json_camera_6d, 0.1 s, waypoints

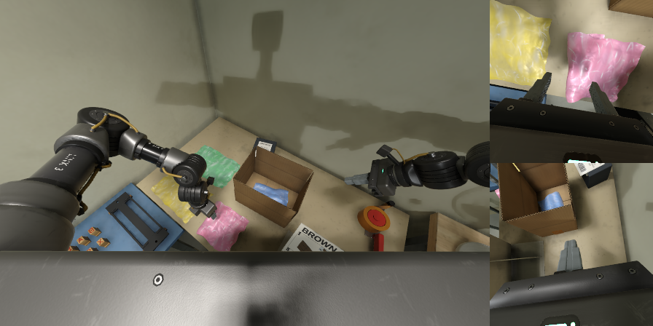R 364 62 569, -50 22 84, 50 -72 48, 0. L -163 204 693, 0 55 84, 81 49 -33, 72. Base. Head 0 56. Camera 785, 0 -56 -83
{"right": {"position": [0.364, 0.062, 0.569], "rotation": [-0.706, -0.663, -0.250, 0.502, -0.717, 0.484], "gripper": 0.000}, "left": {"position": [-0.163, 0.204, 0.693], "rotation": [0.587, -0.678, 0.443, 0.810, 0.488, -0.326], "gripper": 0.072}, "base": [0.000, 0.000, 0.000], "head": [0.001, 0.977]}

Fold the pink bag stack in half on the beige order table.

{"right": {"position": [0.364, 0.062, 0.569], "rotation": [-0.713, -0.653, -0.253, 0.492, -0.724, 0.484], "gripper": 0.000}, "left": {"position": [-0.163, 0.204, 0.693], "rotation": [0.586, -0.674, 0.450, 0.811, 0.487, -0.325], "gripper": 0.072}, "base": [0.000, 0.000, 0.000], "head": [0.004, 0.978]}
